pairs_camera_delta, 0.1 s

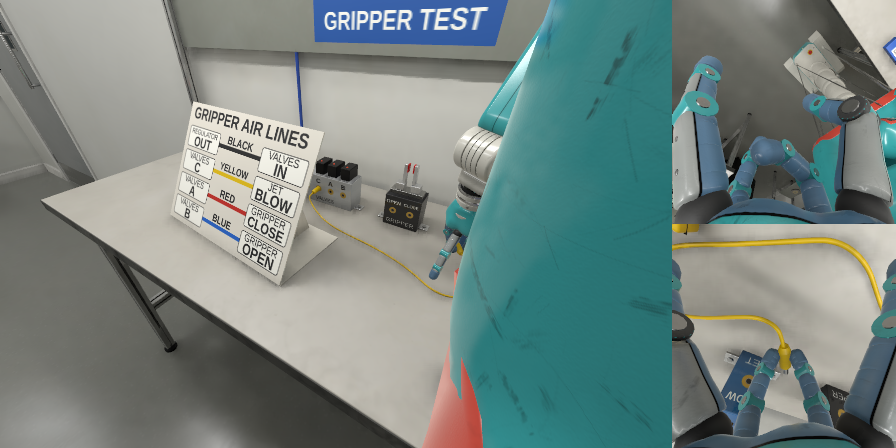R 253 53 547, 14 73 67, -64 -45 63, 98, tips 0 -95 109, 95 0 109, 0 17 128, -15 0 127. L -310 -190 -66, 0 82 58, 54 -49 68, 50, tips 0 32 123, 73 0 123, 0 -32 123, 17 0 79. Base. Head -57 35. Camera 412, 0 -82 -58

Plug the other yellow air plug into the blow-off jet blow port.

R: position x=+7 y=-3 z=+1 rotation rx=+0.2 ry=+8.1 rz=+2.4 grip=-15 thumb thumb_x=+0 thumb_y=-1 thumb_z=-1 index index_x=+0 index_y=+0 index_z=+1 middle middle_x=+0 middle_y=-6 middle_z=-2 ring ring_x=+3 ring_y=+0 ring_z=-1 | L: position x=+0 y=+0 z=+0 grip=-1 thumb thumb_x=+0 thumb_y=+0 thumb_z=+0 middle middle_x=+0 middle_y=+0 middle_z=+0 ring ring_x=+0 ring_y=+0 ring_z=+0
